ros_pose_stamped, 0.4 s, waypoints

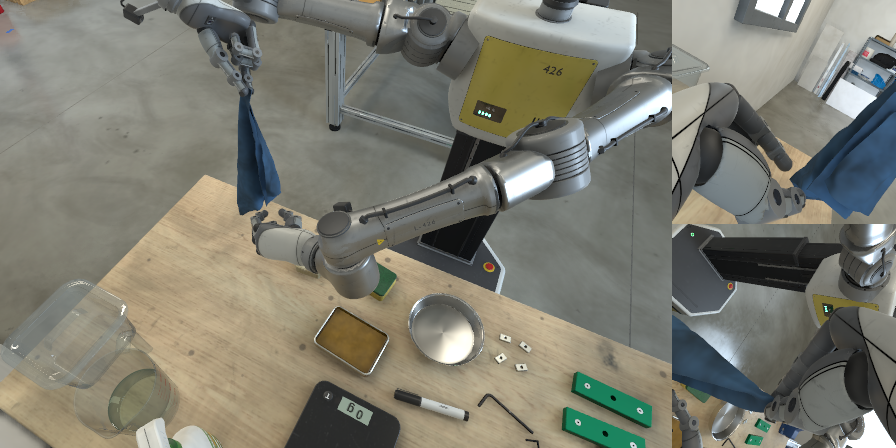R 512 -429 394, 44 63 -64, -90 33 -29, 0, tips 17 43 135, 18 54 135, 7 48 68, -11 47 60. L 592 -357 176, -68 -57 -47, -60 79 -9, 8, tips 16 -33 134, 17 -68 135, 7 -47 80, -11 -43 71. Camera 948 -49 759, -54 -26 -80, -44 90 1
right_pose: {position: {x: 0.5124, y: -0.4294, z: 0.3935}, orientation: {x: -0.568, y: 0.706, z: 0.118, w: 0.406}}
right_gripper: {position: 0.0000}
right_thumb: {thumb_x: 0.0171, thumb_y: 0.0427, thumb_z: 0.1355}
right_index: {index_x: 0.0181, index_y: 0.0542, index_z: 0.1353}
right_middle: {middle_x: 0.0072, middle_y: 0.0483, middle_z: 0.0675}
right_ring: {ring_x: -0.0108, ring_y: 0.0467, ring_z: 0.0605}
left_pose: {position: {x: 0.5919, y: -0.3574, z: 0.1762}, orientation: {x: 0.252, y: -0.819, z: 0.200, w: 0.476}}
left_gripper: {position: 0.0083}
left_thumb: {thumb_x: 0.0157, thumb_y: -0.0333, thumb_z: 0.1344}
left_index: {index_x: 0.0167, index_y: -0.0683, index_z: 0.1348}
left_middle: {middle_x: 0.0068, middle_y: -0.0474, middle_z: 0.0798}
left_ring: {ring_x: -0.0107, ring_y: -0.0433, ring_z: 0.0712}

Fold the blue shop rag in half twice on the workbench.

right_pose: {position: {x: 0.5123, y: -0.4296, z: 0.3935}, orientation: {x: -0.568, y: 0.706, z: 0.118, w: 0.406}}
right_gripper: {position: 0.0002}
right_thumb: {thumb_x: 0.0221, thumb_y: 0.0807, thumb_z: 0.1169}
right_index: {index_x: 0.0252, index_y: 0.0203, index_z: 0.1162}
right_middle: {middle_x: 0.0072, middle_y: 0.0483, middle_z: 0.0679}
right_ring: {ring_x: -0.0108, ring_y: 0.0460, ring_z: 0.0608}
left_pose: {position: {x: 0.5683, y: -0.3778, z: 0.1565}, orientation: {x: 0.252, y: -0.819, z: 0.200, w: 0.476}}
left_gripper: {position: 0.0042}
left_thumb: {thumb_x: 0.0159, thumb_y: -0.0335, thumb_z: 0.1341}
left_index: {index_x: 0.0164, index_y: -0.0696, index_z: 0.1351}
left_middle: {middle_x: 0.0069, middle_y: -0.0477, middle_z: 0.0800}
left_ring: {ring_x: -0.0102, ring_y: -0.0433, ring_z: 0.0714}
